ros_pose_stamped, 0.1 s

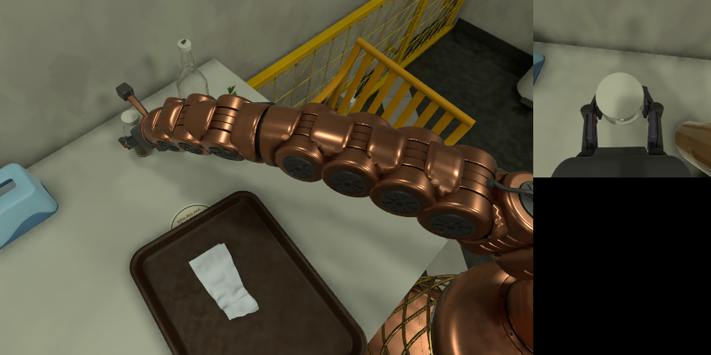R 908 298 66, 73 13 -67, 18 -98 0, 52. Camera 349 450 718, 35 -38 -86, -70 -71 4
pose: {position: {x: 0.9080, y: 0.2977, z: 0.0656}, orientation: {x: -0.910, y: -0.081, z: -0.405, w: 0.037}}
gripper: {position: 0.0517}

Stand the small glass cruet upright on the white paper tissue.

pose: {position: {x: 0.9041, y: 0.2985, z: 0.0824}, orientation: {x: -0.910, y: -0.081, z: -0.405, w: 0.037}}
gripper: {position: 0.0437}
